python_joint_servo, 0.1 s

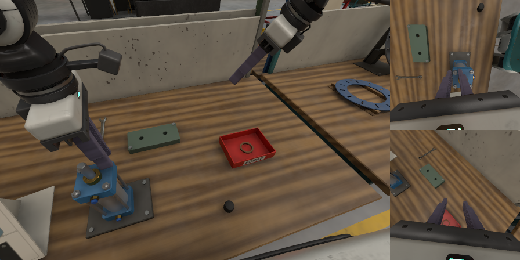R joints 123 57 -109 99 -69 67 -6, 539 -226 258, 35 35 -87, 70 -71 0, 50. L joints 118 39 -99 117 113 -88 0, 367 134 202, 0 0 -100, -97 -24 0, 21. Torso joints 365. Base. Camera 147 -16 492, 66 -14 -74, -20 -98 0
right.servo_j([2.146, 1.003, -1.905, 1.728, -1.198, 1.162, -0.097])
right.gripper.move(0.050)
left.servo_j([2.053, 0.677, -1.734, 2.043, 1.966, -1.538, -0.004])
left.gripper.move(0.021)
torso.move(0.365)
base.move(0.000, 0.000, 0.000)

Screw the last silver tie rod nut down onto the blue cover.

left.servo_j([2.046, 0.677, -1.749, 2.050, 1.955, -1.521, 0.094])
left.gripper.move(0.000)
